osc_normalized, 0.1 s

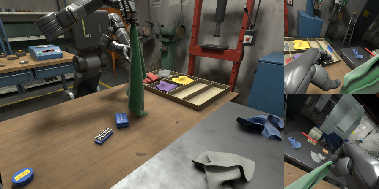R 567 -91 1256, 46 -5 -88, 88 -9 47, 0, tips 16 43 123, 18 58 126, 5 55 125, -13 50 122, -28 53 109. L 480 0 1063, 82 -23 -52, -31 -95 -6, 56, tips 15 -11 125, 21 -82 125, 4 -82 125, -13 -82 122, -28 -85 110. Base. Camera 1156 -634 1272, -64 65 -42, 72 70 -2

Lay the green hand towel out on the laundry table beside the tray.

[0.000, 0.000, 0.000, 0.000, 0.000, 0.000, 1.00, 0.000, 0.000, 0.000, 0.000, 0.000, 0.000, 0.000, 0.000, 0.000, 0.000, 0.000, 0.000, 0.000, 0.000, 0.000, 0.000, 0.000, 0.000, 0.000, 0.000, 0.000, -0.17, 0.000, 0.000, 0.000, 0.000, 0.000, 0.000, 0.000, 0.000, 0.000, 0.000, 0.000, 0.000, 0.000, 0.000, 0.000, 0.000, 0.000, 0.000]
